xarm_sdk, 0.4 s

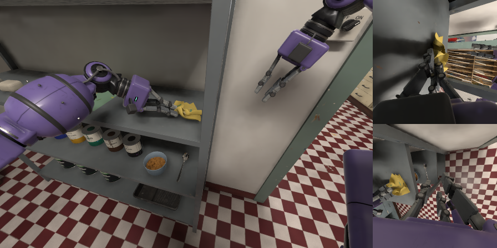R 465 -476 1030, 29 19 -94, -84 -42 -35, 22. L 630 -214 949, -24 -81 -53, -16 -51 85, 0. Camera 214 -42 1231, 68 -38 -62, -48 -87 0
right.set_servo_cartesian([465.3, -475.6, 1030.0, -159.8, 2.2, -62.6])
right.set_gripper_position(148)
left.set_servo_cartesian([630.3, -213.8, 949.5, 122.2, -0.2, -16.8])
left.set_gripper_position(0)

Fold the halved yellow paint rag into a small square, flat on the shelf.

right.set_servo_cartesian([465.1, -475.9, 1030.1, -159.8, 2.2, -62.6])
left.set_servo_cartesian([637.7, -189.9, 946.8, 118.4, -0.4, -16.8])
left.set_gripper_position(100)
